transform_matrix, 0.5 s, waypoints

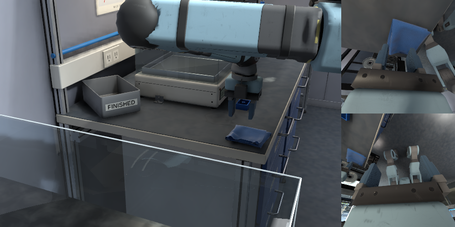R 510 -19 250, 0 0 -100, 0 -100 0, 94. L 449 304 77, 0 0 -100, -67 -74 0, 45. Camera -410 851 499, 86 -33 -39, -36 -93 0
right matrix: 1.000 0.000 0.000 0.510 0.000 -1.000 0.000 -0.019 0.000 0.000 -1.000 0.250; gripper: 0.094
left matrix: 0.738 -0.675 0.002 0.449 -0.675 -0.738 0.000 0.304 0.002 -0.001 -1.000 0.077; gripper: 0.045

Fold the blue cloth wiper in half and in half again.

left matrix: 0.915 -0.404 0.002 0.436 -0.404 -0.915 0.001 0.306 0.001 -0.001 -1.000 0.074
